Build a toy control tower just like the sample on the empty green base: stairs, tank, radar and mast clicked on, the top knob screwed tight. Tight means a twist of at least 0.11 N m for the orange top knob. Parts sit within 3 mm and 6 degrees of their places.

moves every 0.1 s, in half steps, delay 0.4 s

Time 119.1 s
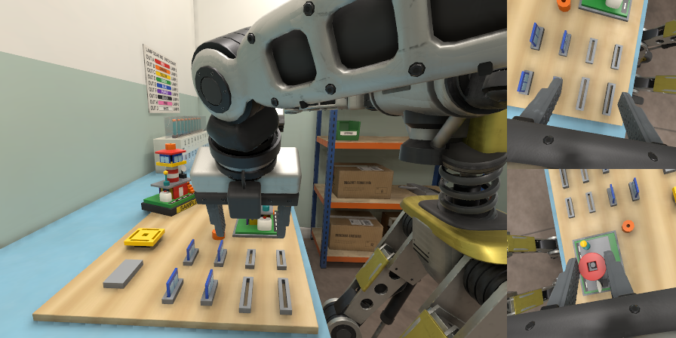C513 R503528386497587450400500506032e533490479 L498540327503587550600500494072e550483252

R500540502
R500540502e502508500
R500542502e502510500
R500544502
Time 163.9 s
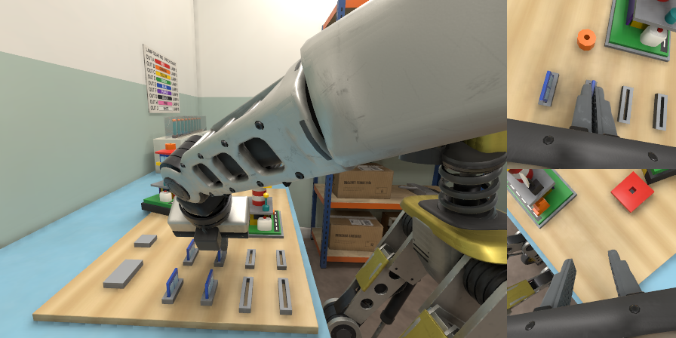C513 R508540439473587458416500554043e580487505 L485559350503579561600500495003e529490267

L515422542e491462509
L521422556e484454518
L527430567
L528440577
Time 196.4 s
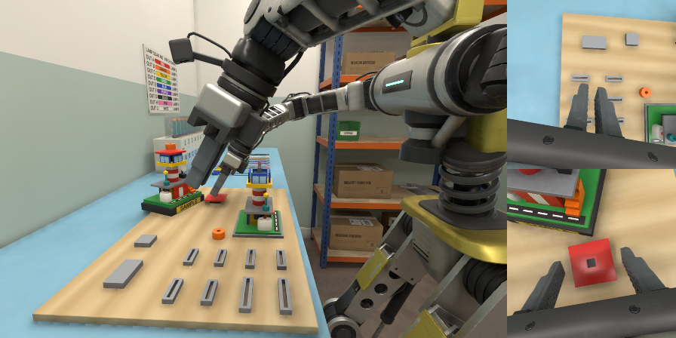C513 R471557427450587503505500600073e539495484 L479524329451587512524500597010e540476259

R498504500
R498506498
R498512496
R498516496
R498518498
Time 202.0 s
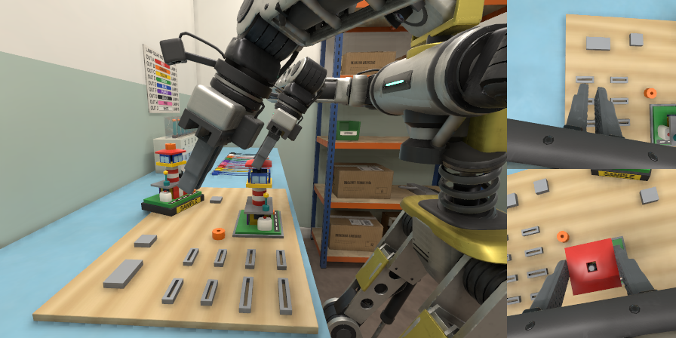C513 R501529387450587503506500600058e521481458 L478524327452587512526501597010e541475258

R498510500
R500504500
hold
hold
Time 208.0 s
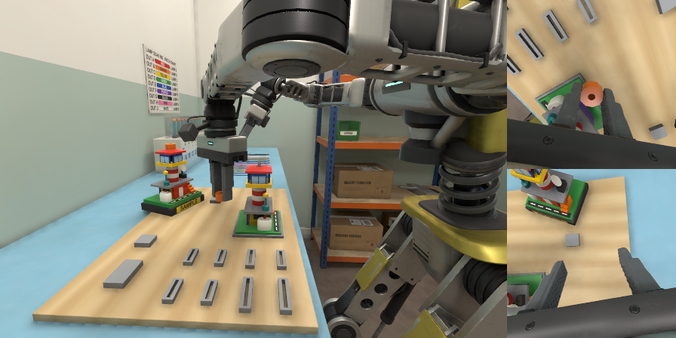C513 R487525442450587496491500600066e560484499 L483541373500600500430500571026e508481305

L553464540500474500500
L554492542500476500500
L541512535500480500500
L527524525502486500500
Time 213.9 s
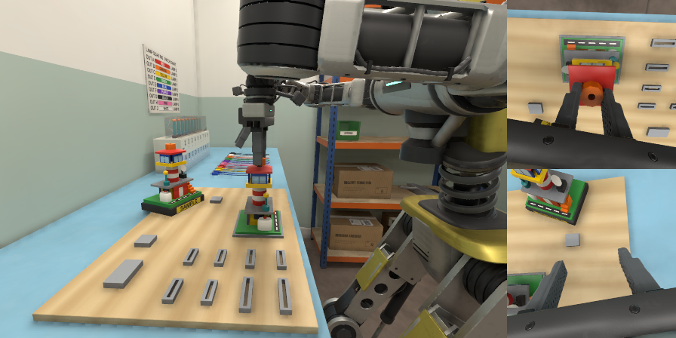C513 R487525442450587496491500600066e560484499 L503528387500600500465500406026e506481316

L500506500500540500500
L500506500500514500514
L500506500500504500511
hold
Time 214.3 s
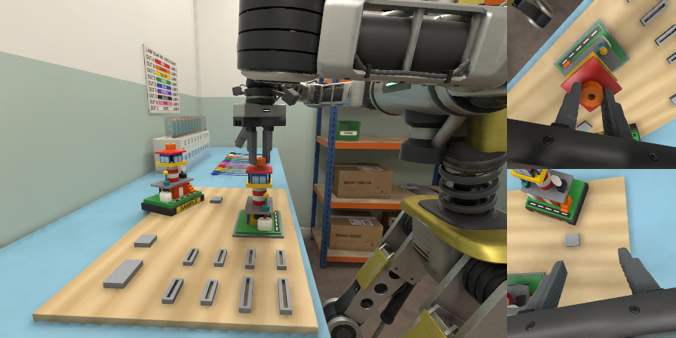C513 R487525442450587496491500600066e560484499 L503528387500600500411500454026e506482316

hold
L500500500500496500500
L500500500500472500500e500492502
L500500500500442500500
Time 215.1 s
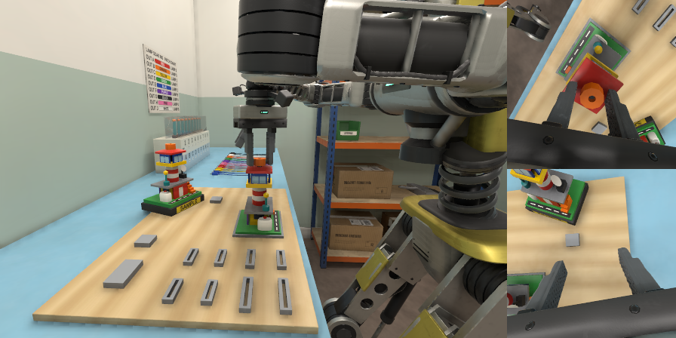C513 R487525442450587496491500600066e560484499 L503529387500600500407500462037e506482316

L500500500500398500500
L502500500500396500500
L502500500500396500500
L500500500500396500500
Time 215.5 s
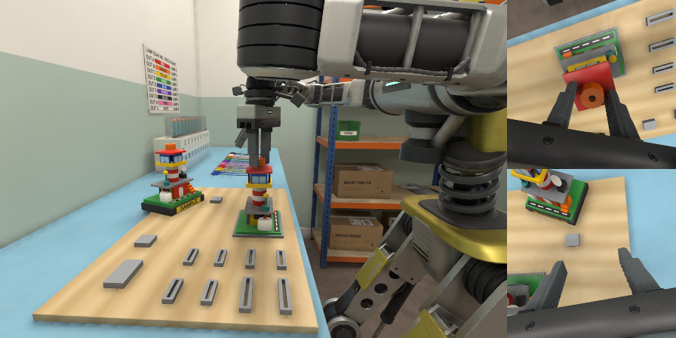C513 R487525442450587496491500600066e560484499 L503529388500600500453500412037e506481316

L498500500500396502500
L498500500500396502500e501488496
L500500500500398500500
L500500500500398500500
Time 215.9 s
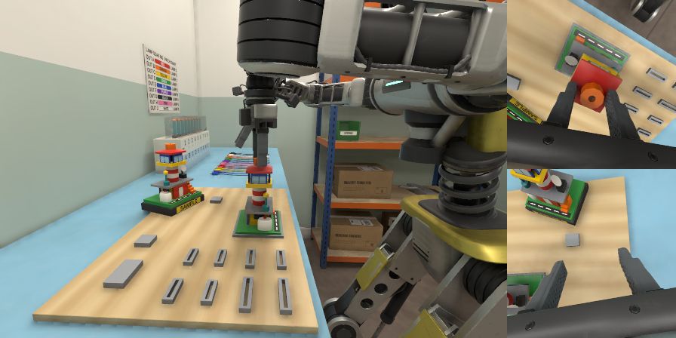C513 R487525442450587496491500600066e560484499 L503529388500600500529500404037e506480316

L500500500500396500500
L502500500500396500500
L502500500500396500500
L500502500500396502500
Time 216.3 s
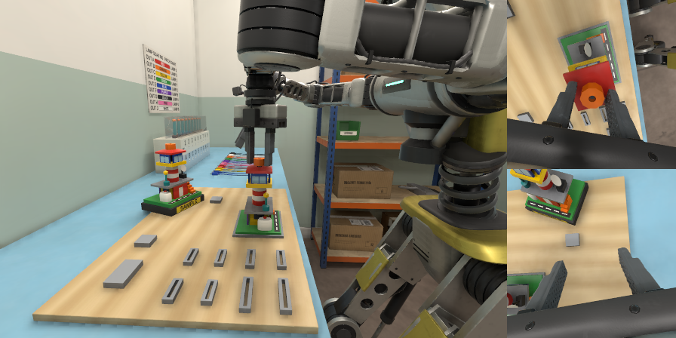C513 R487525442450587496491500600066e560484499 L503529387500600499589500454037e507478316

L500502500500398502500
L500500500500398500500
L500500500502396500500
L500500500500396500500
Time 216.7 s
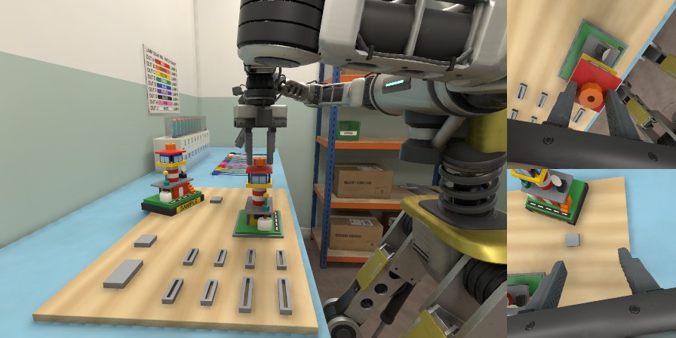C513 R487525442450587496491500600066e560484499 L503529387500600499595500531037e507477316

L502500500500396500500e502484502
L500500500500396500500
L500500500500398500500
L500500500500398500500
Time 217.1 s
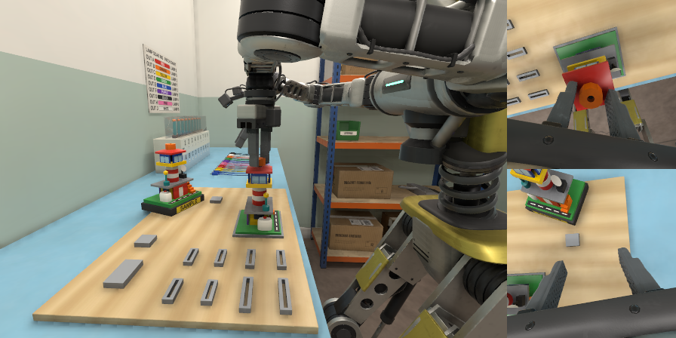C513 R487525442450587496491500600066e560484499 L503529387500600500545500589037e507475315

L500500500500396500500
L500500500500398500500
L500500500500412500500
L500500500500432500500
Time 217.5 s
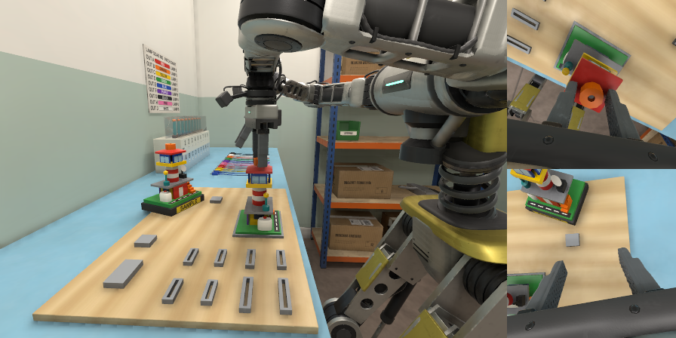C513 R487525442450587496491500600066e560484499 L503529387500600500469500595037e507472315

L500500500500460500500
hold
hold
hold
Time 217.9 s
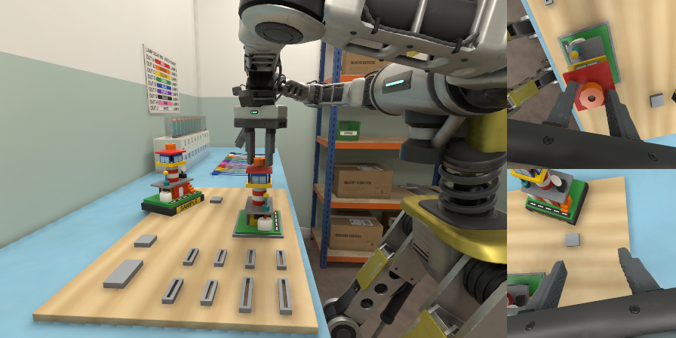C513 R487525442450587496491500600066e560484499 L503529387500600500413500549037e508470316

L500498498
L500496498
L498494500
L498494500
hold
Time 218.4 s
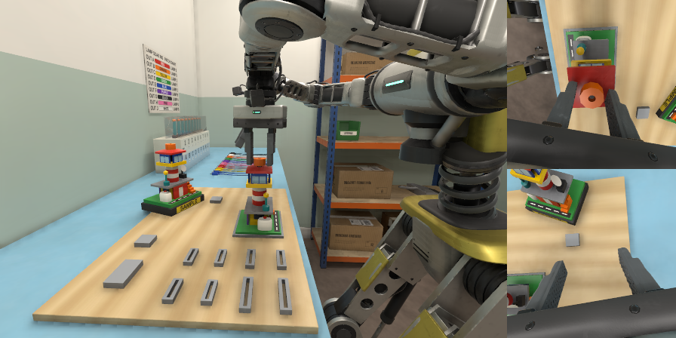C513 R487525442450587496491500600066e560484499 L503529387500600500405500532037e508470316

hold
L500500500500500500483
hold
hold
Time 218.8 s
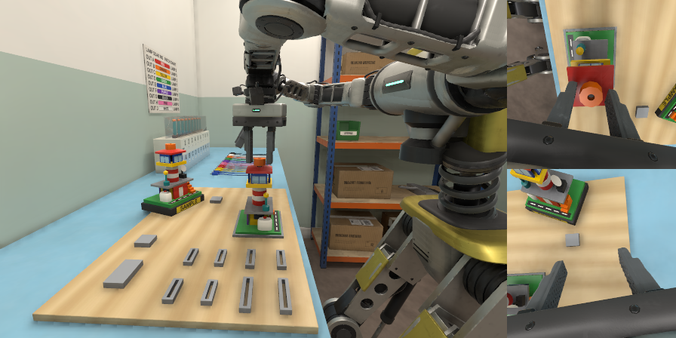C513 R487525442450587496491500600066e560484499 L503528387500600500405500533037e508469315

hold
L500500500500504500500
L500500500500528500500
L500500500500556500500
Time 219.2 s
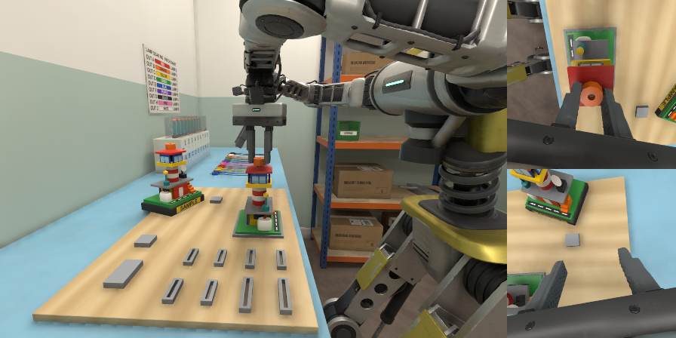C513 R487525442450587496491500600066e560484499 L503528387500600500405500533026e508469315

L500500500500580500500
L500500500500596500500
L500500500500602500500
L500500500500604500500
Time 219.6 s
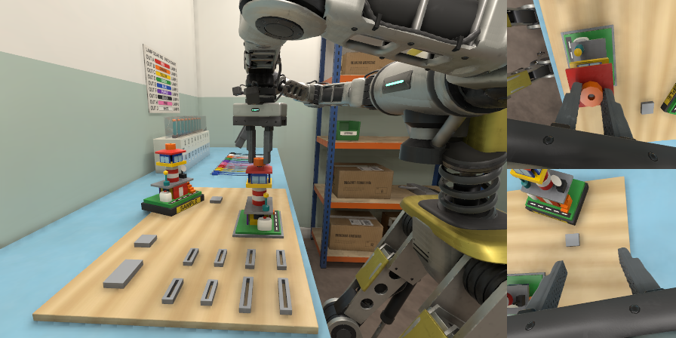C513 R487525442450587496491500600066e560484499 L503528387500600500411500546026e508470315

L500500500500604500500
L500500500500604500500
L500500500500604500500
L500500500498604500500
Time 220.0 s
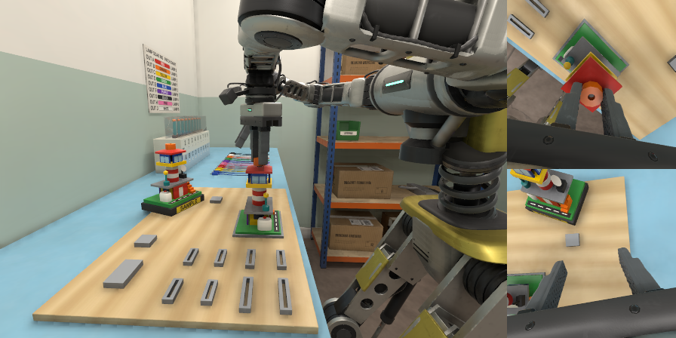C513 R487525442450587496491500600066e560484499 L503528387500600500465500594026e507472315

L500500500500604500500
L500500500500602500500
L500500498500602500500
L500500498500604500500
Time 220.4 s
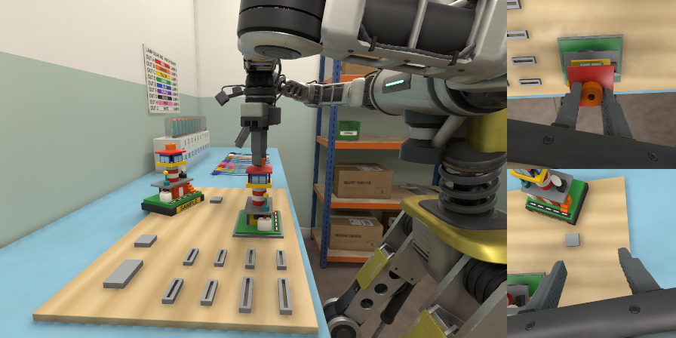C513 R487525442450587496491500600066e560484499 L503528387500600500542500591026e507475315

L500500498500604500500
L500500500498604500500
L500500500498604500500e500498502
L500500500500604500500
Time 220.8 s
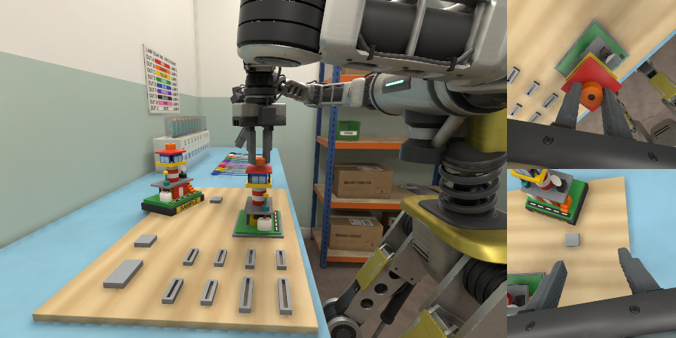C513 R487525442450587496491500600066e560484499 L503528387500600500594500534026e507477315

L500500500500604500500
L500500500500604500500
L500500500500604500500
L500500500500604500500
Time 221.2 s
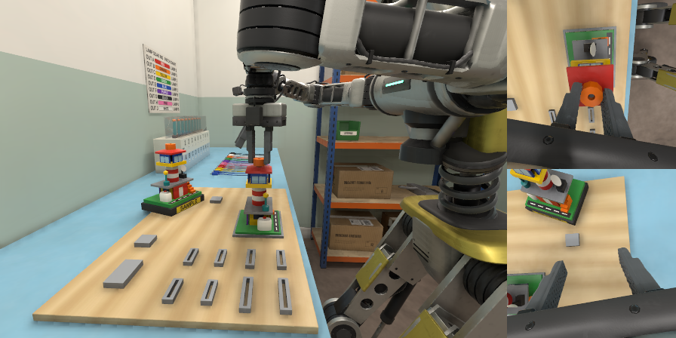C513 R487525442450587496491500600066e560484499 L503528387500600500590500457026e507478315

L500500500500604500500
L500500500500604500500
L500500502500604500500
L500500502500604500500
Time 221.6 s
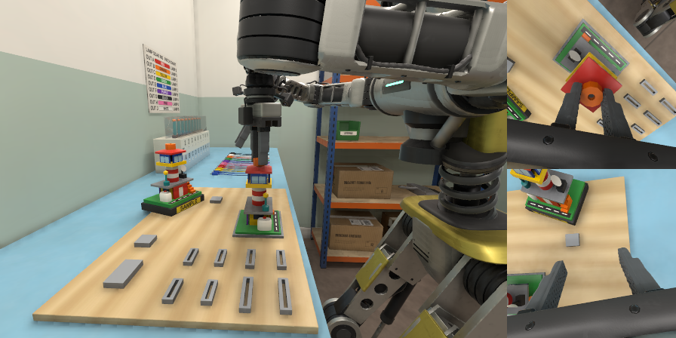C513 R487525442450587496491500600066e560484499 L503528387500600500532500405026e506479315

L500500500500602500500
L500502500500600500500
L500500500500588500500
L500500500500570500500
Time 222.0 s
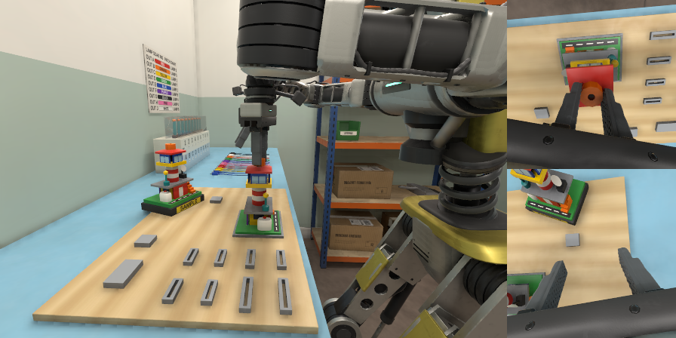C513 R487525442450587496491500600066e560484499 L503528387500600500455500411026e506481316

L500500500500540500500
L500500500500514500514
L500500500500502500511
hold
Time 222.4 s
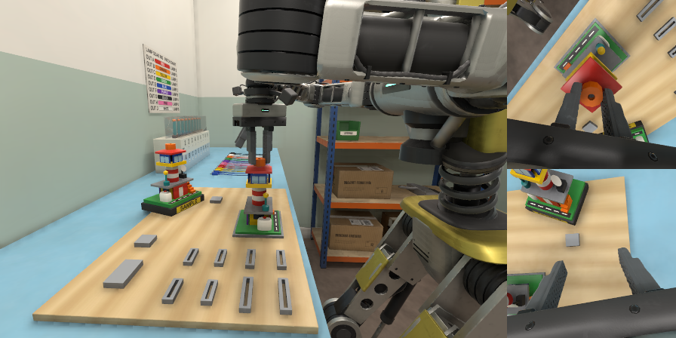C513 R487525442450587496491500600066e560484499 L503528387500600500408500461026e506482316

hold
L500500500500496500500
L500500500500472500500
L500500500500442500500
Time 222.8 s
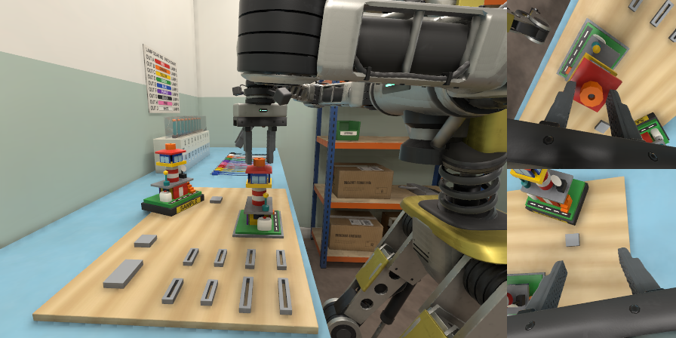C513 R487525442450587496491500600066e560484499 L503528387500600500404500472037e506482316

L500500500500418500500
L500500500500404500500
L500500500500398500500
L500500500500398500500e500490502
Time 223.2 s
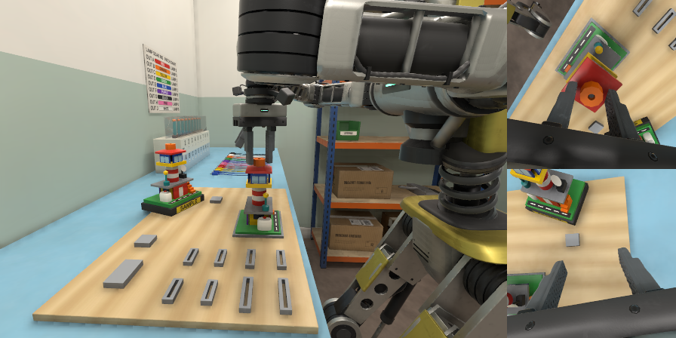C513 R487525442450587496491500600066e560484499 L503528387500600500409500457037e506482316

L500500500500398500500
L500500500500396500500
L500502500500396500500
L500500500500396500500
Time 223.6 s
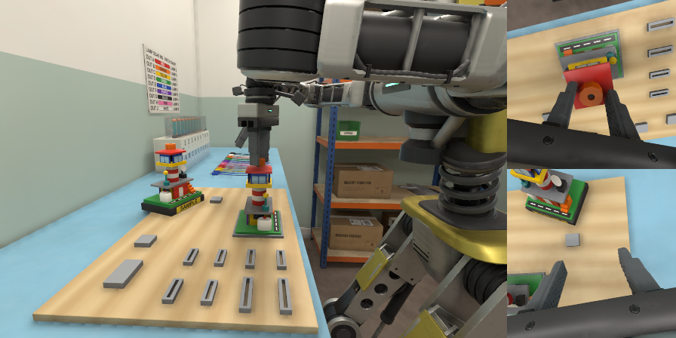C513 R487525442450587496491500600066e560484499 L503528387500600500461500408037e506481316

L500500500500396500500
L500498500500396502500
L500498500500398502500
L500500500500398500500
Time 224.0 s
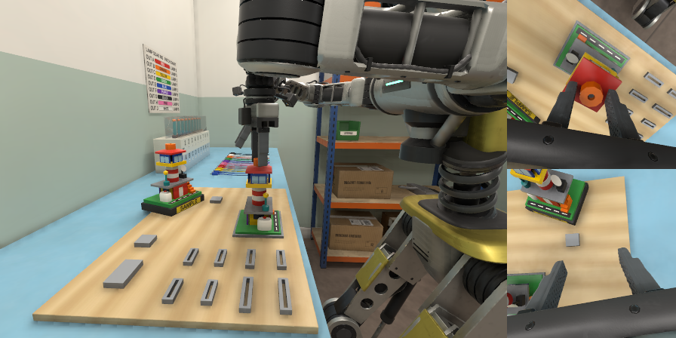C513 R487525442450587496491500600066e560484499 L503528387500600500538500407037e506480316

L498500500500396500500e502488498
L498500500500396500500
L500498500500396500500
L502498500500396502500
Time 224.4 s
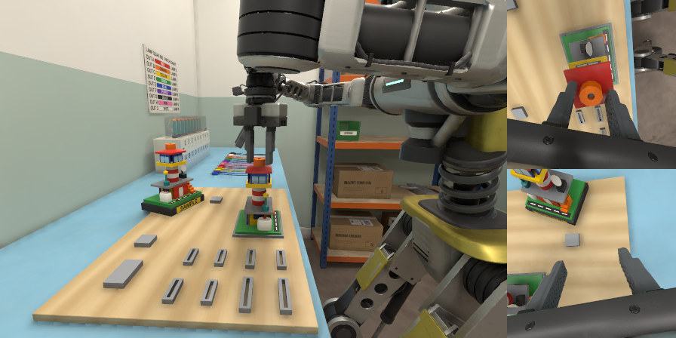C513 R487525442450587496491500600066e560483499 L503528387499600499592500462037e506479316

L502500500500398502500
L502500500500398500500
L500500500500396500500
L500500500500396500500
